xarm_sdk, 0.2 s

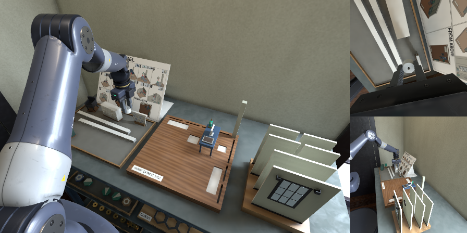R 621 201 121, 0 0 -100, 99 -10 0, 29. Base. Camera 61 -262 660, 71 28 -65, 37 -93 1
arm.set_servo_cartesian([620.6, 201.2, 120.8, -179.9, -0.2, 84.1])
arm.set_gripper_position(227)
base.move(0.0, 0.0, 0.0)

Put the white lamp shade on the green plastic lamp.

arm.set_servo_cartesian([619.2, 169.4, 129.1, -179.9, -0.1, 75.5])
arm.set_gripper_position(205)
